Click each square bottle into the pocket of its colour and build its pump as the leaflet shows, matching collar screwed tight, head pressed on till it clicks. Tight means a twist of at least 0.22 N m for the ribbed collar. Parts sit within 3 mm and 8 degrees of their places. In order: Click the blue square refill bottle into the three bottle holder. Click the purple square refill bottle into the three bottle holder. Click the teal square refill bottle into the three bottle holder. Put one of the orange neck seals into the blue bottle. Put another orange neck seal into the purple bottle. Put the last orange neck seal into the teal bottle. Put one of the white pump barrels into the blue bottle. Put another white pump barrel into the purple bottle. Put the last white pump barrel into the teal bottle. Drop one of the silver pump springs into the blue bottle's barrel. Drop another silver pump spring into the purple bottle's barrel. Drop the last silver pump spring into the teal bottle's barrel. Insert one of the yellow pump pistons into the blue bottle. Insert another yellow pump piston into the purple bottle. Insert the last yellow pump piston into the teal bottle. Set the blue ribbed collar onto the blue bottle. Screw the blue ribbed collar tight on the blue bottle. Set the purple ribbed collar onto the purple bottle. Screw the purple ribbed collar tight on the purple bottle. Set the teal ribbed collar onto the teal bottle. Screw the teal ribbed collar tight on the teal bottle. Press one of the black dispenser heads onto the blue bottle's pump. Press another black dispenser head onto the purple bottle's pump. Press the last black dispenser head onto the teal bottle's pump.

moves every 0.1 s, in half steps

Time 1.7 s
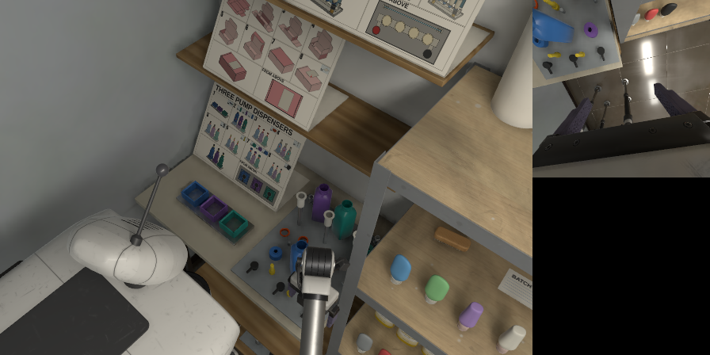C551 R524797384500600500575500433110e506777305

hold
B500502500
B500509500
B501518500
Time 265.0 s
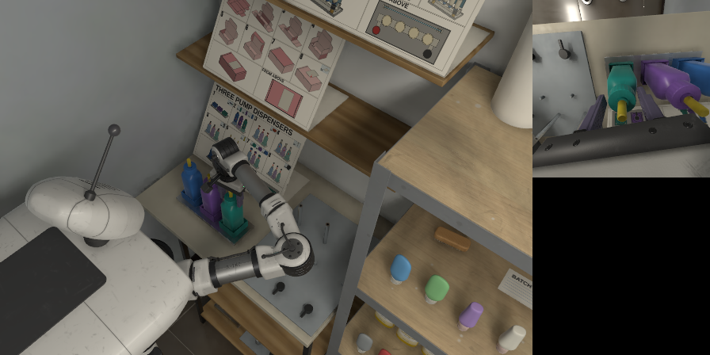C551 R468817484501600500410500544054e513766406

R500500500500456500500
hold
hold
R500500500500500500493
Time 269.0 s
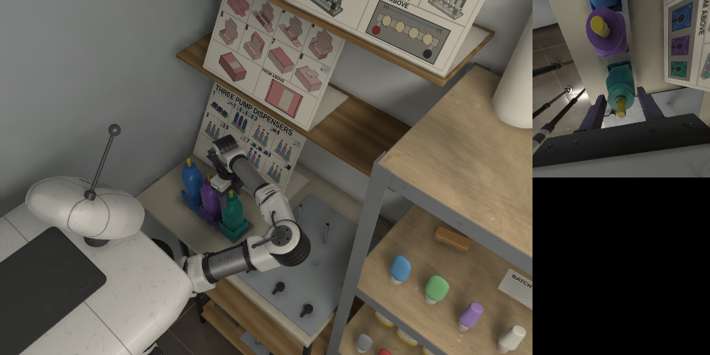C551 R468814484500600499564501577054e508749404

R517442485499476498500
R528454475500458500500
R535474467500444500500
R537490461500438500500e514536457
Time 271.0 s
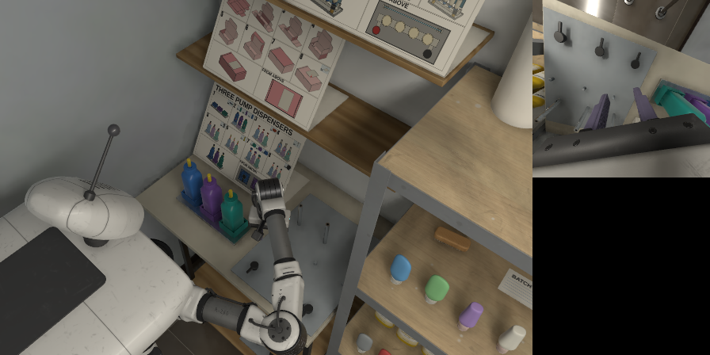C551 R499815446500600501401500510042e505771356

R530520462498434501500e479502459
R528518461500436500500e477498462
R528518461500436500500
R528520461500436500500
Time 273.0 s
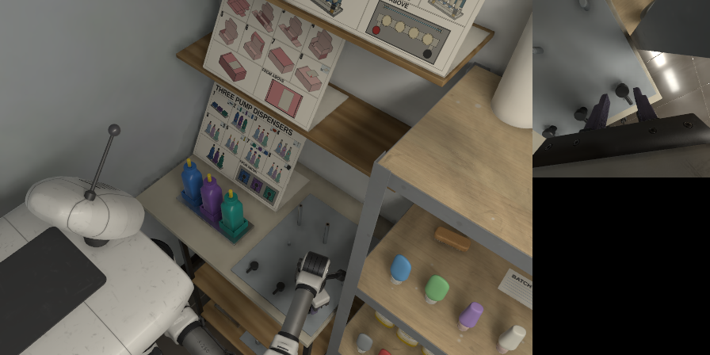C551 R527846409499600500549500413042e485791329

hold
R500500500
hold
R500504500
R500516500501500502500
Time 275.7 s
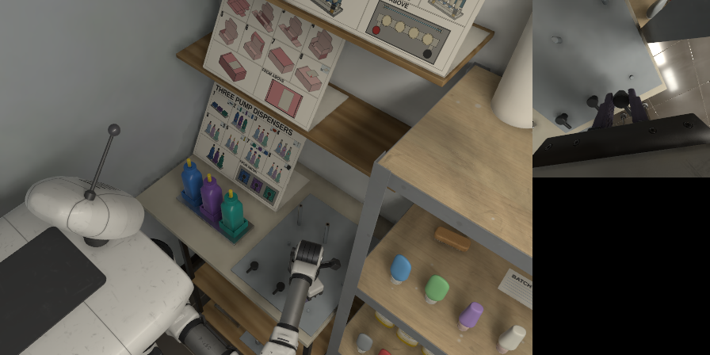C551 R520837415498600499550500414025e488788331

R438440565
R434448569499498503500e539450546
R430452571499496503500e537434546
R429456572500496504500e538438557
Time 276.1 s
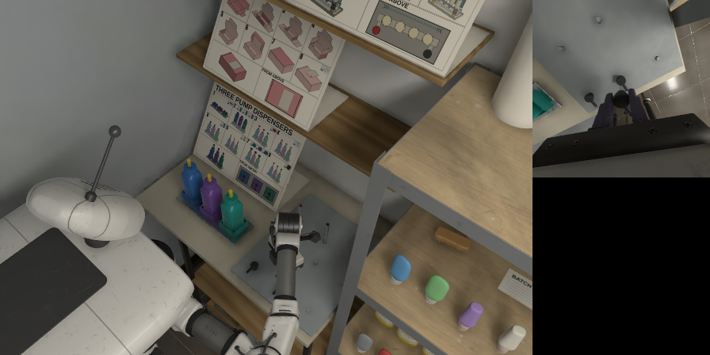C551 R506825429497600498552500415025e496777340

R429456573500498504500e541456564
R429460573500498504500
R429460573499496503500
R428462574499496503500
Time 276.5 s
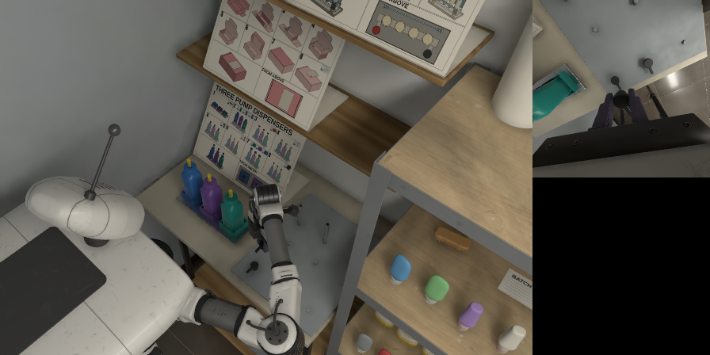C551 R491817445495600497554500416025e504768355

R428462574499496503500
R429462576
R430464575499498503500
R430464575499498503500
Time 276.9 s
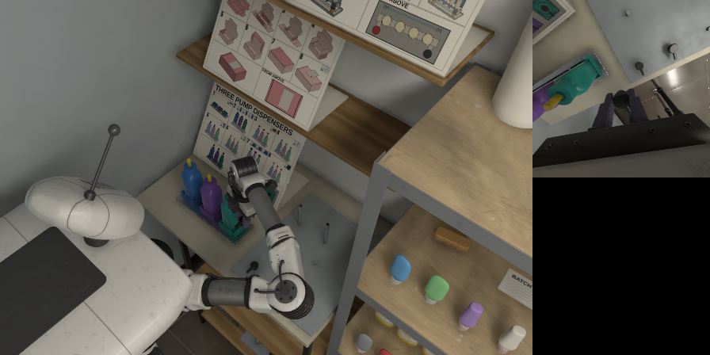C551 R478810459494600496555500417025e510760375

R429464576500498504500
R429464578e503478608
R432466579
R435468580
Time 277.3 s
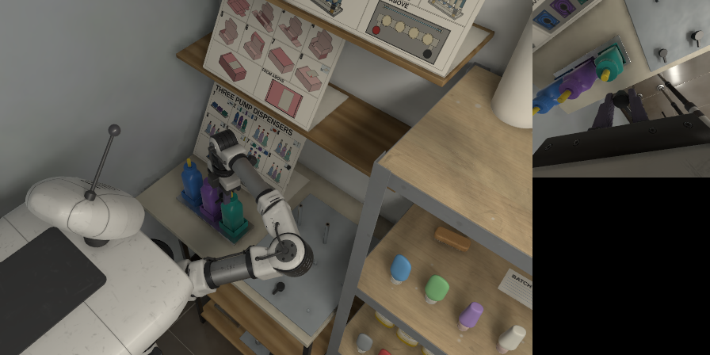C551 R462802477492600495556500417025e511754398

R437468583
R437470583
R436472586502502499500e467482604
R438474585502504499500e462488602
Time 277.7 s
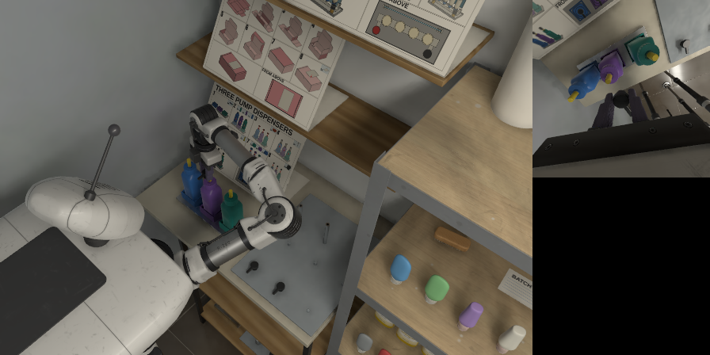C551 R448795495493600495555500417025e505748421

R438480587504506498500e457492598
R438488587504510496500e456510600
R444504580505512493500e455514590
R454524568504514491500e457508571
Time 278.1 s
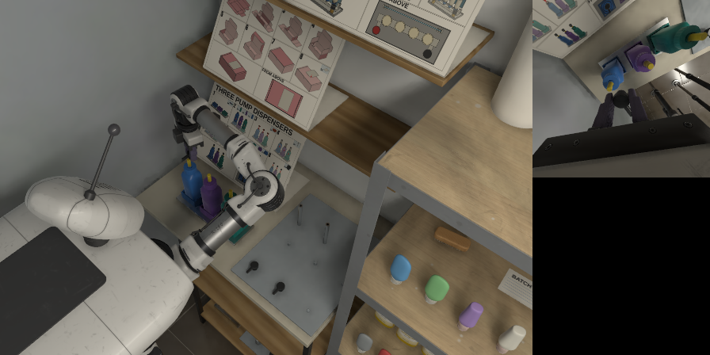C551 R436794512497600498549500413025e495749442

R472532543504510494500
R489534519503506496500
R500524504
hold
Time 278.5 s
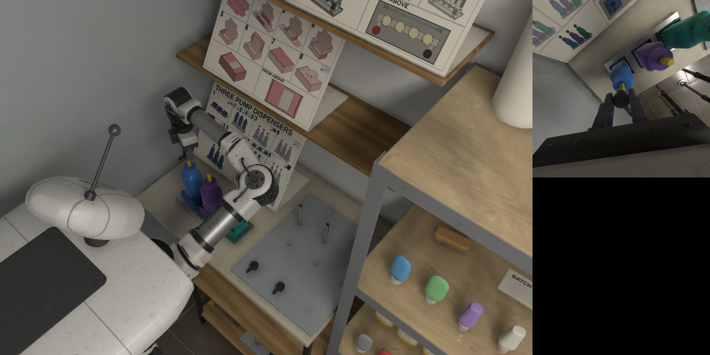C551 R433800516499600499545500411025e491750448

R502500499
hold
hold
hold
R500504500
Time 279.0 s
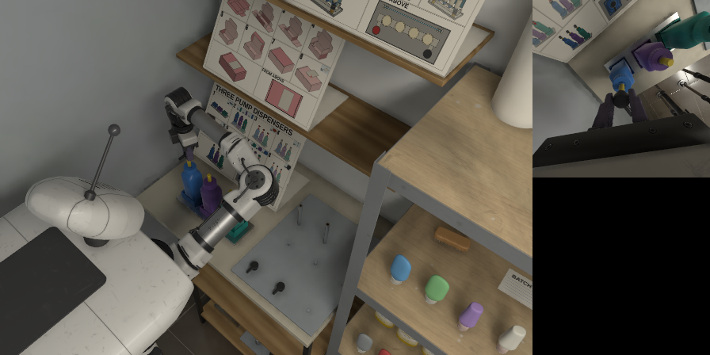C551 R433800516499600499545500411025e492750447

R499508498
R499514498500502500500
R500518500
R500520500
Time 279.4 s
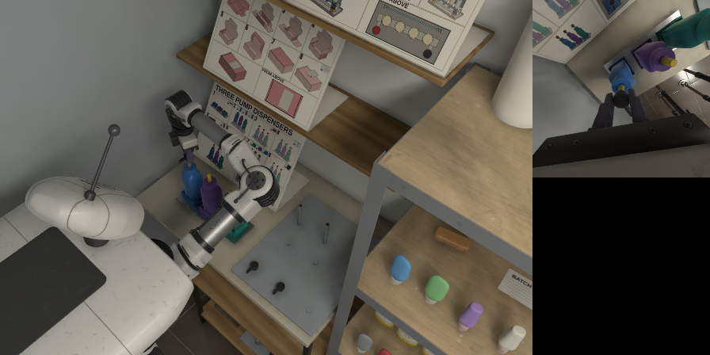C551 R433803516499600499545500411025e492751448

R500522500
R500522500
R500522500
R500518500
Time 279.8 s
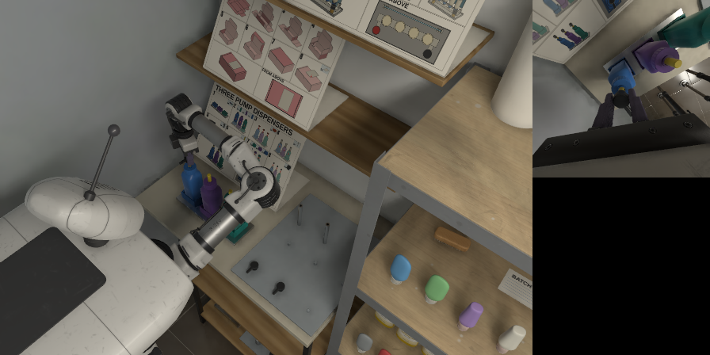C551 R433805516499600500545500411025e493753448

hold
hold
R502506499
R502500499
R500496500
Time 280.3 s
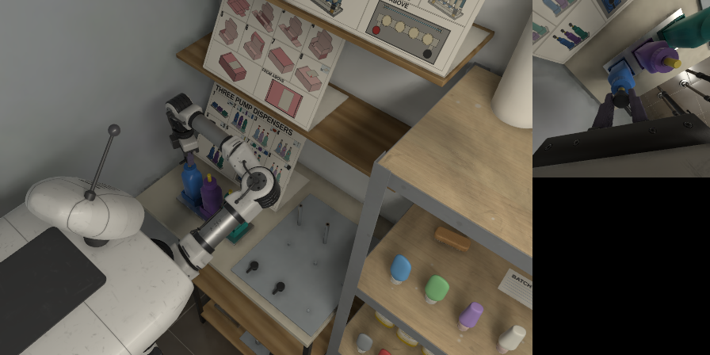C551 R433805516499600500545500410025e493753448

hold
R500496500
hold
R500496500
hold
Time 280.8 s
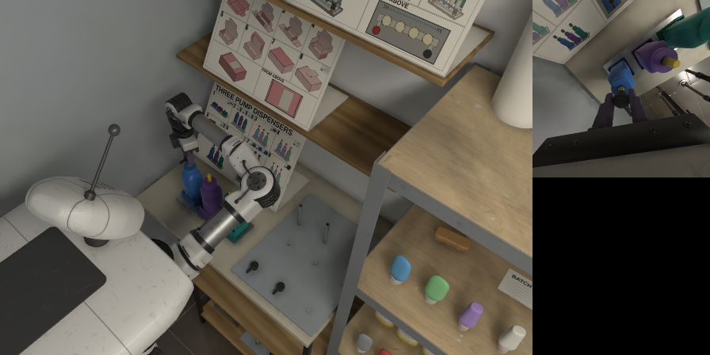C551 R433805516499600499545500411025e492752448

hold
R500500500500500500517
R500502500
hold
hold
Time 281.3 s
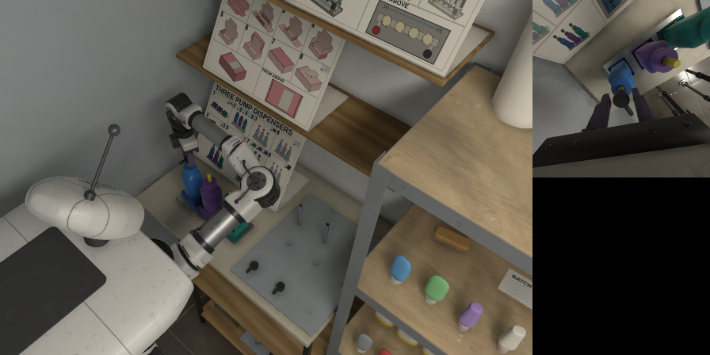C551 R433805516499600499545500411042e492752448

hold
hold
R500482500
R501464497500498500500
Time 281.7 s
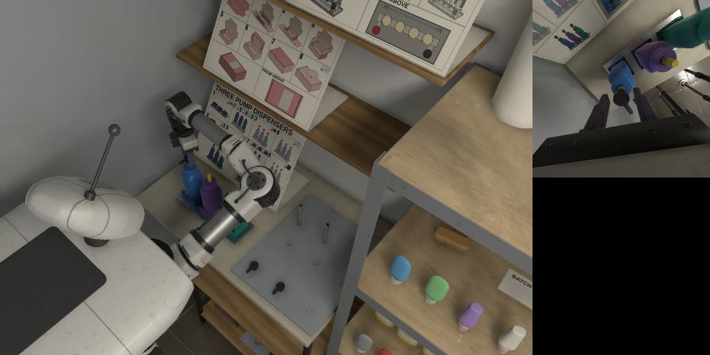C551 R433802516499600499545500411042e492752448

R508454485500496500500
R518456469500492500500
R532474444499486503500
R545496424497482504500
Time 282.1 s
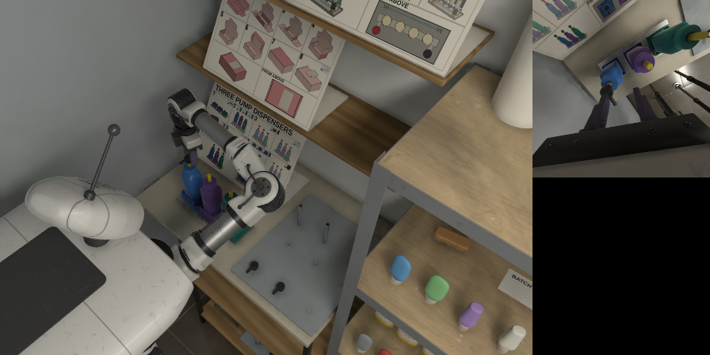C551 R438795507498600499551500414042e495749441

R551516414497480504500
R552528411497480504500
R553538413496482504500
R554544417496482504500
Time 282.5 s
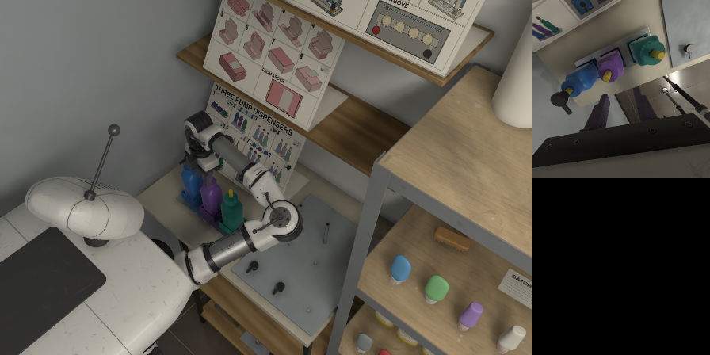C551 R449801489495600497563501422042e507756424

R554548419496484502500
R554548421496486502500e529540407
R556550425498488501500
R559552426498490501500
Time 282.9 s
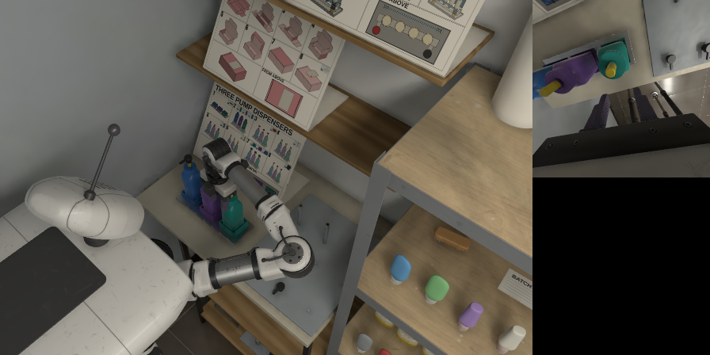C551 R461812473494600496571501429042e513765404

R561556429497492499500
R560556432497494499500
R559558435499494498500
R561560438502494499500
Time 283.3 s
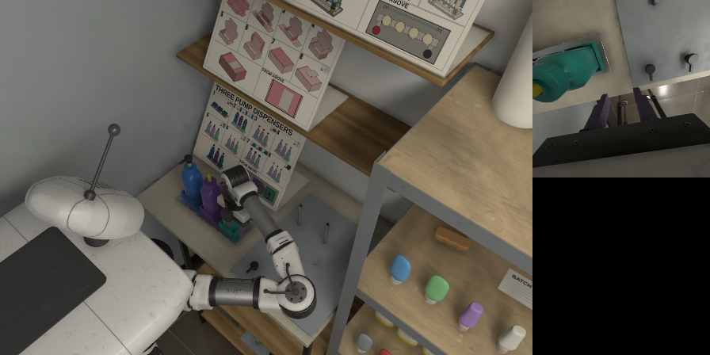C551 R472822460495600495574500432042e514776383

R560566441503496496500
R554570444503498496500
R545576451504498494500
R536578460505498493500
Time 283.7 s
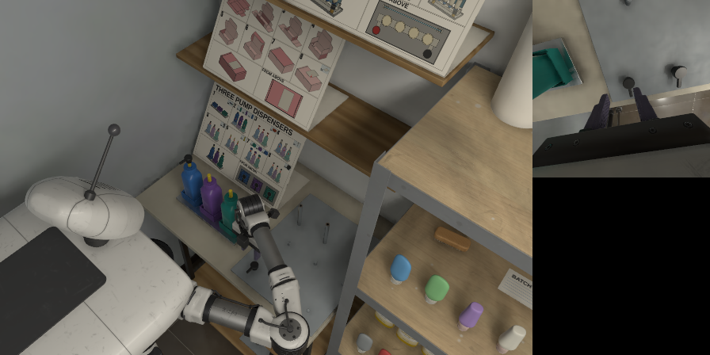C551 R484839447497600498576500434042e509786363

R521564476
R509542491503500496500
R502520499
hold
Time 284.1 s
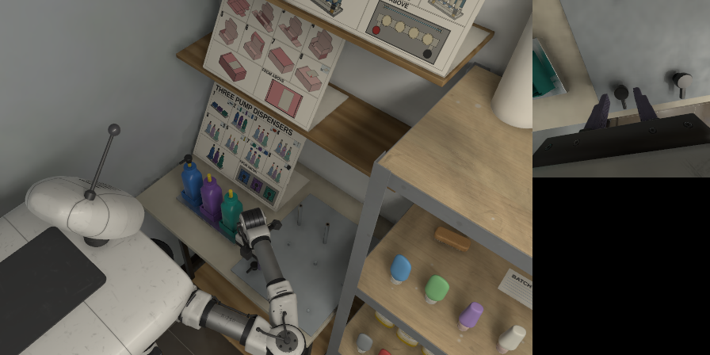C551 R486847445499600500576500435042e507791357

hold
R500500500
hold
R500508500
R500524500500498500500
R500532500
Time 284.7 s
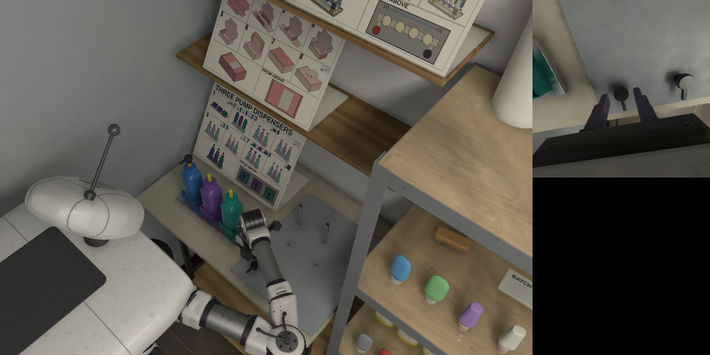C551 R486849445500600500576500435042e506792357

R500528500
R500518500
hold
hold
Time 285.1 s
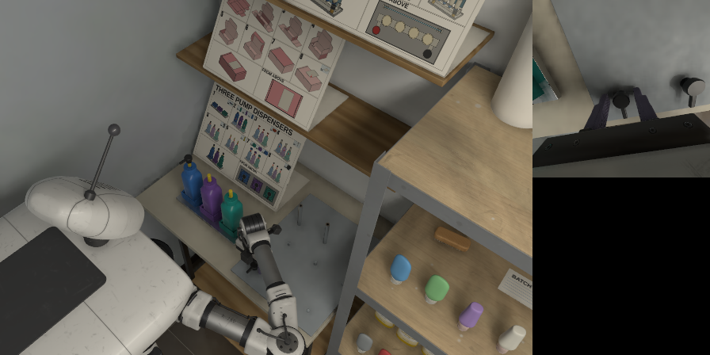C551 R486854445499600499576500435042e506794357

R500500500500500500460
R500500500500500500460
R500500500500500500460
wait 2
R500500500500500500469
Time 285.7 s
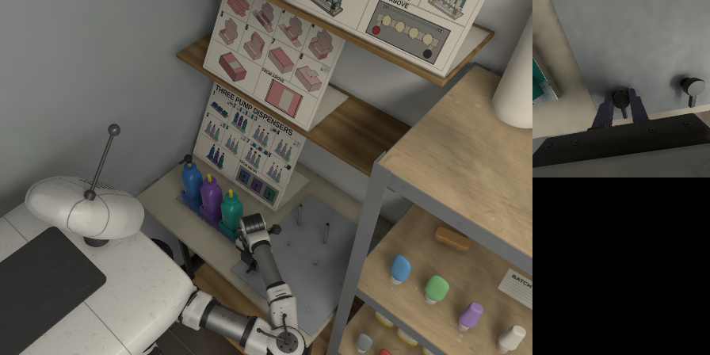C551 R486854445499600500576500435026e506794357

hold
hold
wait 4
R500480500
R499458503
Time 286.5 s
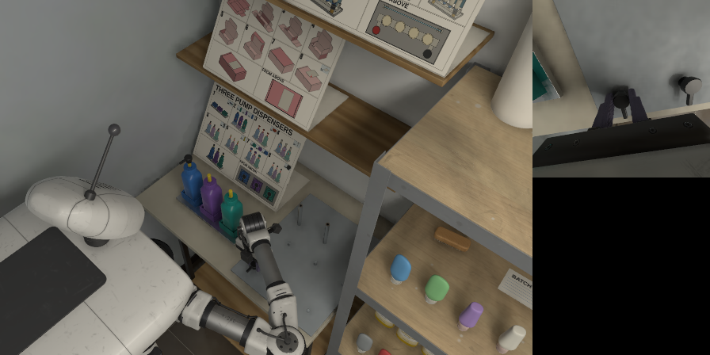C551 R486851445500600500576500435025e506793357

R492434511497500504500
R484420521494500505500
R473412536494500505500
R463412547496500504500
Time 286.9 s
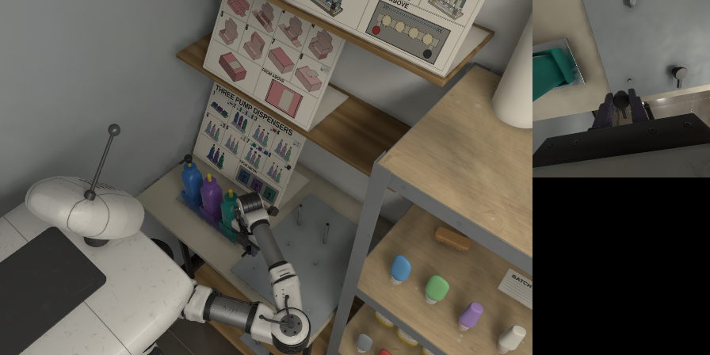C551 R482834451497600496576500435025e510784365

R455414554
R453418557498500501500e516432586
R451422563498500501500e507412586
R450424565e500422589
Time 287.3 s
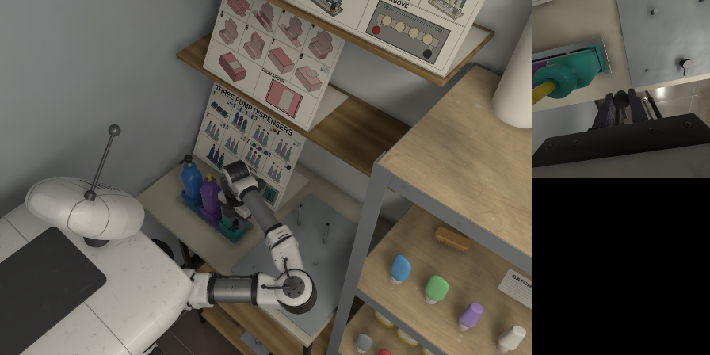C551 R472817463496600495576499435025e514769383

R449428568e496438589
R448432571502502499500e490448592
R450436574504504498500
R452440578
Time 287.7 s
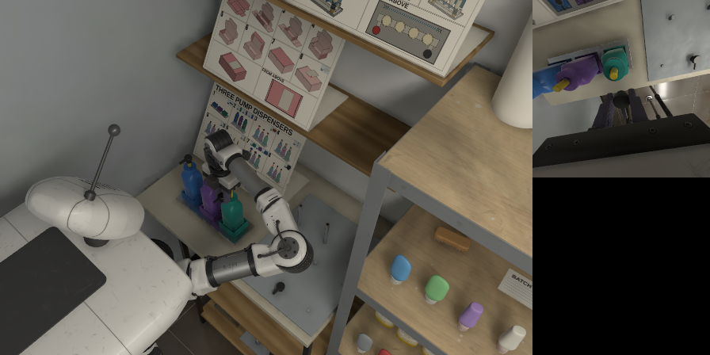C551 R461802478497600496575499434025e511757403

R455446583504502498500
R456456587505502497500e472478597
R461478582504502496500e473492589
R468502570504502496500
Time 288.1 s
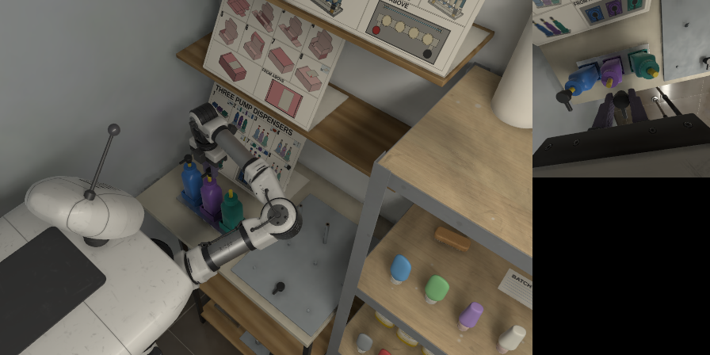C551 R452795496499600498574499433025e506752423

R482522545
R492530520
R498522505
hold
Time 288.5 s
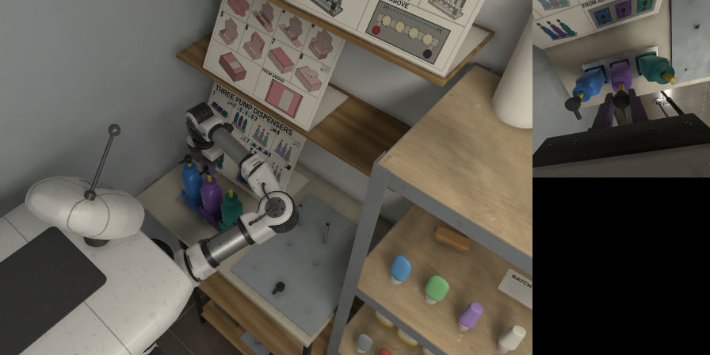C551 R451800500500600499574499432025e504753429

hold
R502500499
hold
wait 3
R502500499
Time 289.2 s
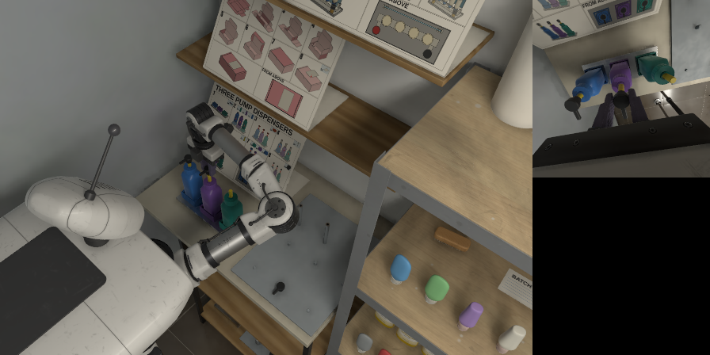C551 R451800500500600499574499432025e504753428

hold
hold
hold
R498504501
R496508502
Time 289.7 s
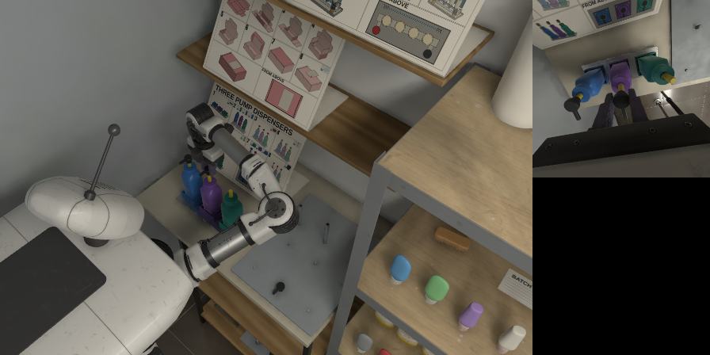C551 R451800500500600499574499432025e504753428

R496514502
R498518501
R500520500501500502500
R499522498
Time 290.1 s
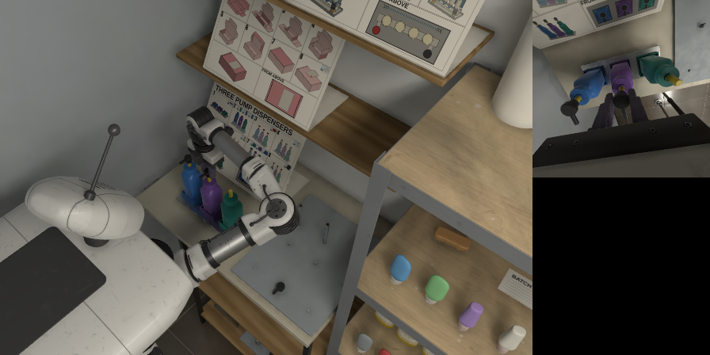C551 R450804500500600500574500432025e505755429

R502522499
R502522499
hold
R500514500
hold
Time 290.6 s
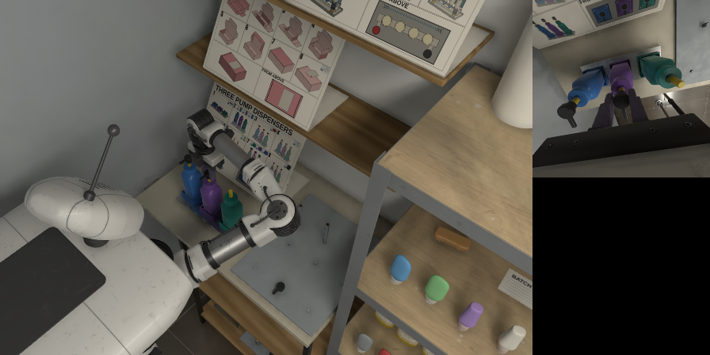C551 R450805500500600500574500432025e505756428

hold
R500506500
R500500500
R500498500
R500496500
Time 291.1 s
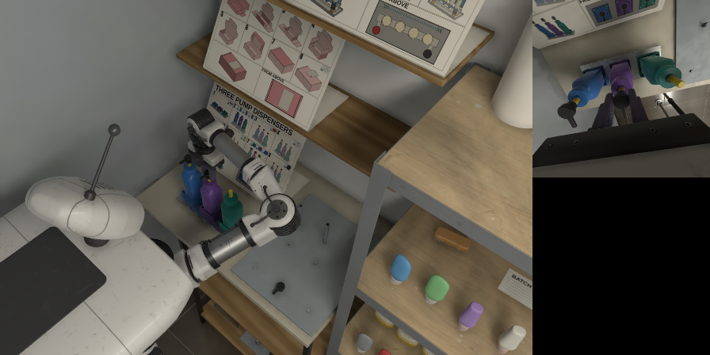C551 R450805500500600499574500432025e505756428

hold
R500496500
R500496500
hold
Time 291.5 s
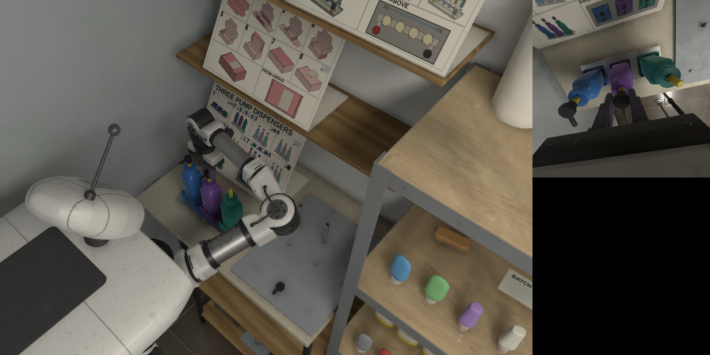C551 R450805500500600499574500432025e505756428

R500496500
hold
hold
R500500500500500500517
R500502500
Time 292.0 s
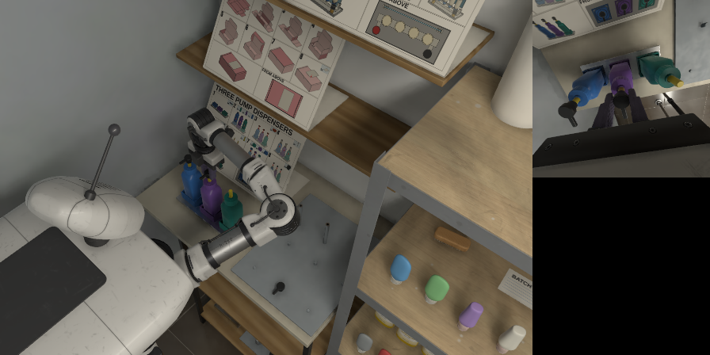C551 R451805500500600499574500432025e505756428

hold
hold
R500502500
hold
hold
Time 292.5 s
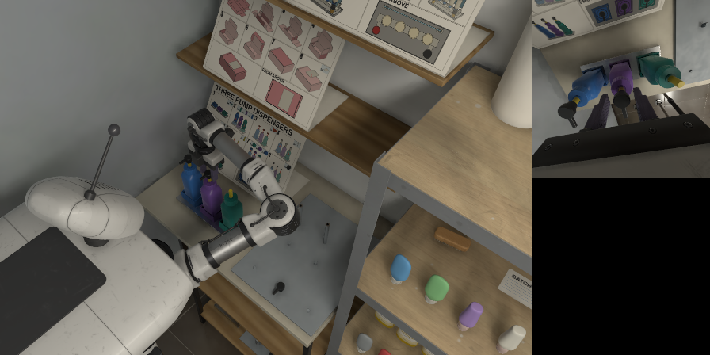C551 R450805500500600499574500432042e505756428

hold
R500482500
R501462497
R508452485
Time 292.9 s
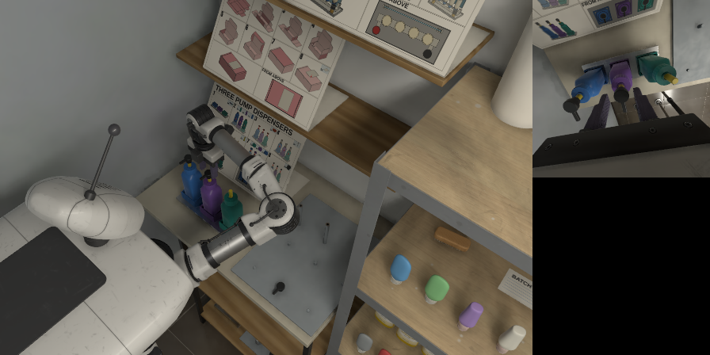C551 R451801500500600499574500432042e504754428

R519456466500498500500
R537476441501496502500
R551498423501494502500
R558518415498494501500
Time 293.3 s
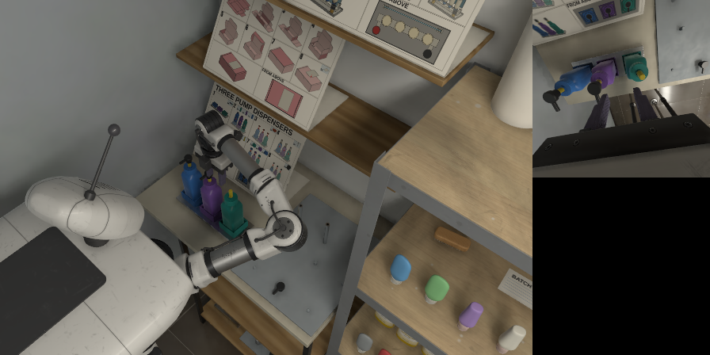C551 R459796486499600500576501435042e509754415

R558528415
R559538417498498501500e519534394
R560542418498498501500e508520386
R561546420e495506384
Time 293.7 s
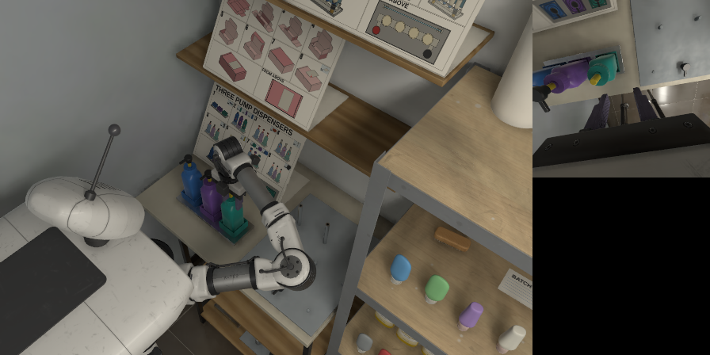C551 R472804469498600499577501436042e513761393

R560548423e493520387
R560550423
R561552425499500498500
R562554427
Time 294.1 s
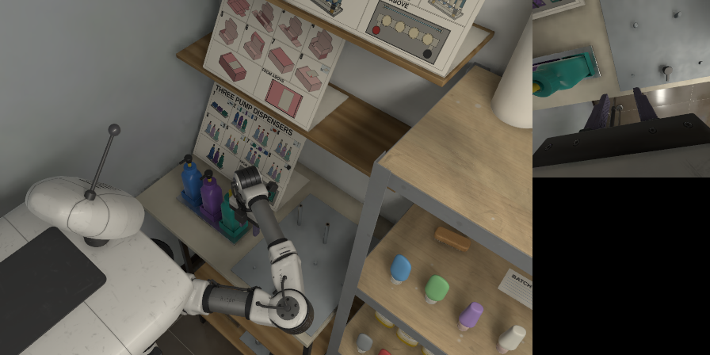C551 R484815453498600499577501436042e510768370

R560554427
R559556430499502498500
R559560430
R556564434
